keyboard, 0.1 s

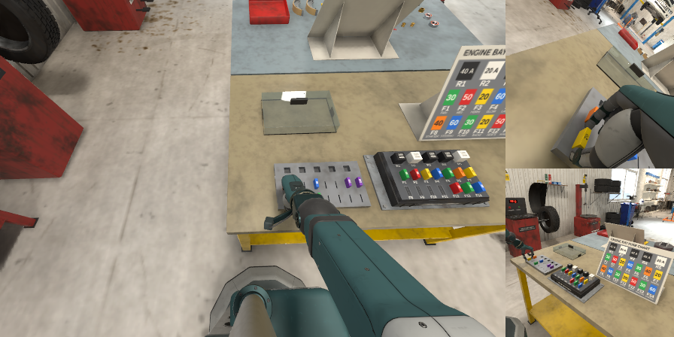R 100 571 202, 0 100 0, -3 0 100, 19, tips 16 23 124, 15 70 125, 6 43 74. Base. Head 88 62. Camera 613, 0 88 47, 100 0 0

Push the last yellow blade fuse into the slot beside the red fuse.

-
